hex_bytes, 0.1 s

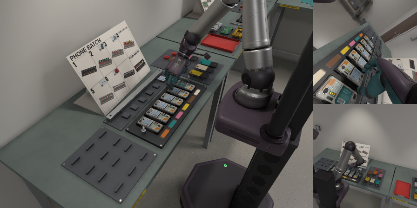R 87 694 925, -17 98 10, -52 -1 -85, 46, tips 15 16 124, 24 77 125, 7 77 125, -10 40 66, -21 39 60. Camera 737, 0 67 75, 100 0 0

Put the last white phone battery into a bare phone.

74178D83580B85D7FC859800800800800800800800800800800800800800800800
